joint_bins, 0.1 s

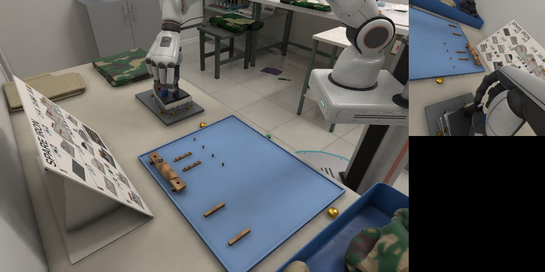R joints 2 43 73 20 77 -123, 721 109 99, 0 0 -100, 17 98 0, 7, tips 18 46 155, 30 84 156, 9 63 99, -14 59 88, -30 57 79. Torso joints 466. Base. Camera 537 955 551, 7 -79 -61, -100 -8 -2

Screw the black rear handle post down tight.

128 128 128 128 128 128 0 128 128 128 127 128 128 128 128 128 128 128 128 128 128 128 128 128 128 128
